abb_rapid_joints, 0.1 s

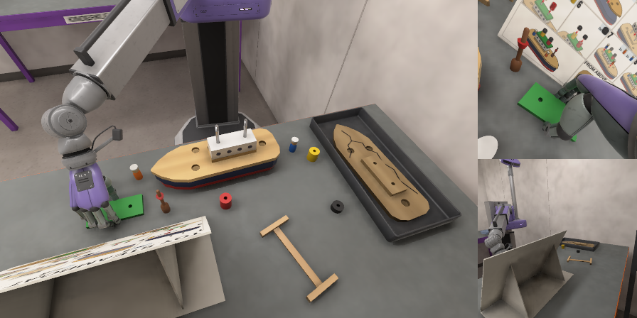R joints 31 76 262 31 -52 -52, 777 -328 15, -1 5 -100, 99 14 0, 53, tips 16 12 122, 21 80 123, 4 80 123, -13 80 119, -28 77 107. Torso joints 709. Base. Camera 1102 -79 574, -61 11 -79, 17 99 1
MoveAbsJ [30.7,76.4,261.8,31.3,-51.8,-52.4], vmax, fine, tool0;
g_MoveTo 52.9;
Set_thumb [16.0,12.4,122.3];
Set_index [20.7,80.1,122.7];
Set_middle [3.7,80.4,122.7];
Set_ring [-12.9,80.0,119.4];
Set_little [-27.6,77.2,107.3];
Set_torso [709.1];
Set_base [0.0,0.0,0.0];

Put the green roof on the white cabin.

MoveAbsJ [30.7,77.6,257.6,30.9,-52.7,-51.6], vmax, fine, tool0;
g_MoveTo 38.1;
Set_thumb [16.0,33.1,118.2];
Set_index [20.2,66.0,121.7];
Set_middle [3.8,73.4,121.7];
Set_ring [-12.7,76.3,118.8];
Set_little [-27.7,74.9,107.2];
Set_base [-0.1,0.0,0.0];
